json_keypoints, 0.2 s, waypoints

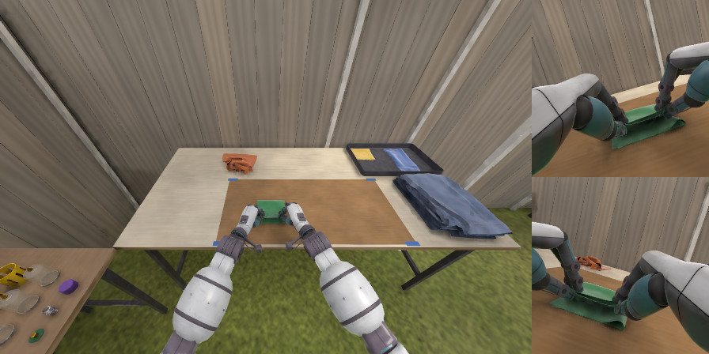R 643 -82 834, 54 39 -74, 81 0 59, 0, tips 17 48 154, 30 62 155, 6 66 154. L 634 24 831, 54 -39 -74, -81 0 -59, 0, tips 20 -52 154, 30 -66 156, 6 -65 155. Base. Head 0 42. Camera 119 0 1550, 74 0 -67, 0 -100 0
{"right": {"points": [577.7, -129.3, 923.6, 634.5, -82.4, 828.3, 650.6, -82.3, 840.1], "thumb": [17.2, 48.4, 153.9], "index": [29.9, 62.1, 154.6], "middle": [5.7, 65.6, 154.1]}, "left": {"points": [568.7, 70.5, 920.1, 625.9, 23.8, 824.9, 642.0, 23.9, 836.7], "thumb": [19.5, -51.6, 153.7], "index": [30.4, -66.5, 155.9], "middle": [5.9, -64.7, 155.4]}, "base": [0.0, 0.0, 0.000], "head": [-0.001, 0.732]}

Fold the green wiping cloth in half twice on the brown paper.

{"right": {"points": [575.8, -129.4, 922.8, 632.7, -82.5, 827.5, 648.8, -82.4, 839.3], "thumb": [22.6, 65.0, 148.9], "index": [29.6, 51.8, 150.9], "middle": [6.3, 61.9, 152.2]}, "left": {"points": [566.4, 70.8, 919.1, 623.7, 24.1, 824.1, 639.8, 24.2, 835.8], "thumb": [22.5, -64.6, 149.7], "index": [29.7, -54.2, 151.7], "middle": [6.4, -59.4, 152.9]}, "base": [0.1, 0.1, 0.000], "head": [-0.001, 0.731]}
